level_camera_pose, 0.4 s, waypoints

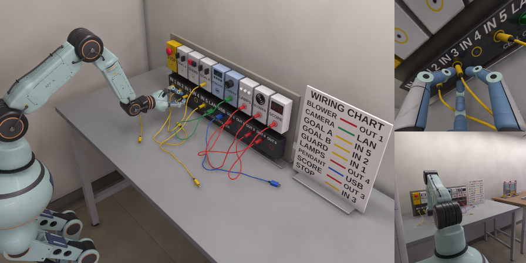R -81 970 1591, 81 21 55, 9 88 -46, 23, tips 0 -19 147, 17 10 147, -17 10 147. Base. Camera 1044, 0 59 81, 100 1 0
R480742648581521555509588454023t500500500i500500500m500500500 B500500500

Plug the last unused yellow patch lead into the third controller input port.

R480742648581521555509588454009t500508500i493496500m506496499
